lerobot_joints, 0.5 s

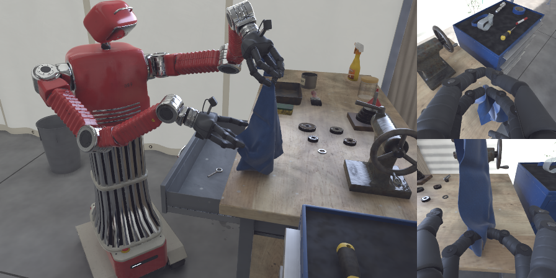R joints 68 -12 -34 68 34 -53 85, 732 203 293, 62 70 -34, 75 -66 0, 126, tips 18 -77 146, 18 74 146, -18 8 141, -18 -8 141. L joints 107 34 -59 70 -121 81 -64, 770 275 485, 78 -5 -62, -6 -100 0, 0, tips 18 3 148, 18 -7 149, -18 -9 147, -18 7 148. Torso joints 330. Camera 1447 -352 744, -76 47 -45, 52 85 1
{"right_j1.pos": 68.0, "right_j2.pos": -11.8, "right_j3.pos": -33.9, "right_j4.pos": 67.8, "right_j5.pos": 33.9, "right_j6.pos": -52.8, "right_j7.pos": 84.9, "right_grip.pos": 100, "right_thumb_x.pos": 18.4, "right_thumb_y.pos": -77.2, "right_thumb_z.pos": 145.8, "right_index_x.pos": 18.4, "right_index_y.pos": 74.1, "right_index_z.pos": 146.4, "right_middle_x.pos": -18.4, "right_middle_y.pos": 7.7, "right_middle_z.pos": 141.0, "right_ring_x.pos": -18.4, "right_ring_y.pos": -7.8, "right_ring_z.pos": 141.2, "left_j1.pos": 107.3, "left_j2.pos": 33.9, "left_j3.pos": -58.8, "left_j4.pos": 69.9, "left_j5.pos": -120.7, "left_j6.pos": 81.3, "left_j7.pos": -63.8, "left_grip.pos": 0, "left_thumb_x.pos": 18.4, "left_thumb_y.pos": 3.0, "left_thumb_z.pos": 147.7, "left_index_x.pos": 18.4, "left_index_y.pos": -6.8, "left_index_z.pos": 148.5, "left_middle_x.pos": -18.4, "left_middle_y.pos": -8.7, "left_middle_z.pos": 147.0, "left_ring_x.pos": -18.4, "left_ring_y.pos": 7.0, "left_ring_z.pos": 147.7, "t1.pos": 330.4}

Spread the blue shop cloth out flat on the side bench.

{"right_j1.pos": 67.9, "right_j2.pos": -11.8, "right_j3.pos": -33.9, "right_j4.pos": 67.8, "right_j5.pos": 33.9, "right_j6.pos": -52.8, "right_j7.pos": 84.9, "right_grip.pos": 100, "right_thumb_x.pos": 18.4, "right_thumb_y.pos": -77.3, "right_thumb_z.pos": 146.0, "right_index_x.pos": 18.4, "right_index_y.pos": 73.7, "right_index_z.pos": 146.9, "right_middle_x.pos": -18.4, "right_middle_y.pos": -6.0, "right_middle_z.pos": 133.7, "right_ring_x.pos": -18.4, "right_ring_y.pos": 6.1, "right_ring_z.pos": 133.7, "left_j1.pos": 107.3, "left_j2.pos": 33.9, "left_j3.pos": -58.8, "left_j4.pos": 69.9, "left_j5.pos": -120.7, "left_j6.pos": 81.3, "left_j7.pos": -63.8, "left_grip.pos": 0, "left_thumb_x.pos": 18.4, "left_thumb_y.pos": -15.1, "left_thumb_z.pos": 137.6, "left_index_x.pos": 18.4, "left_index_y.pos": 20.2, "left_index_z.pos": 133.6, "left_middle_x.pos": -18.4, "left_middle_y.pos": 15.5, "left_middle_z.pos": 134.5, "left_ring_x.pos": -18.4, "left_ring_y.pos": -18.3, "left_ring_z.pos": 133.6, "t1.pos": 330.4}
